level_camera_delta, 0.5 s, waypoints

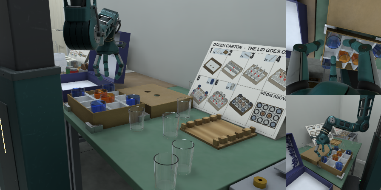R -146 235 1100, 0 100 1, 28 1 -96, 59, tips 0 -38 153, 33 19 153, -33 19 153. Base. Camera 363, 0 28 96, 100 0 0

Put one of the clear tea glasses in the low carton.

R683487576506550489506t500497500i503502500m497502500 B500500500
